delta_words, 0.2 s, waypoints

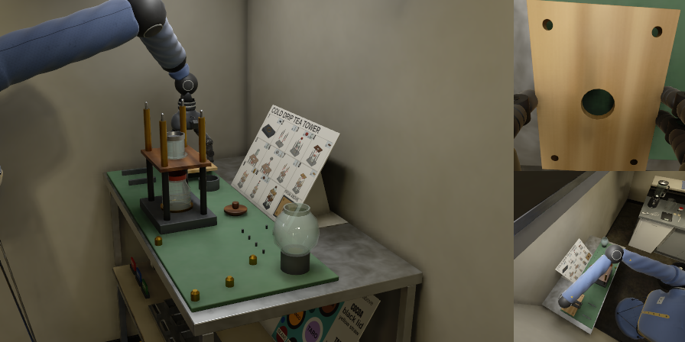R -234 583 1939, 0 100 0, -92 0 -40, 134, tips 0 -80 177, 15 76 178, -15 76 179. Base. Camera 643, 0 31 95, 100 -1 0

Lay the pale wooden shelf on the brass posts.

R up 20 tipaway 0 close 15t500521503i500482502m500484502
